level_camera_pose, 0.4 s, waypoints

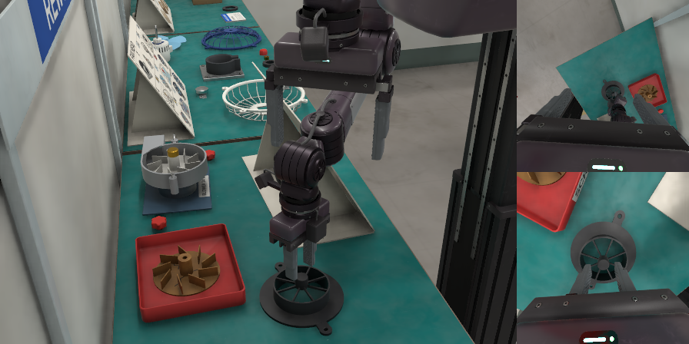R 49 658 795, 0 100 0, 66 0 75, 40. L 68 306 595, 0 100 0, -94 0 34, 110. Base. Camera 1514, -2 50 86, 100 4 0
R512664449500600500566500575040 L517576399500600500406500534110 B500500500

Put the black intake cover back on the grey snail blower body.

R513666449500600500585500552040
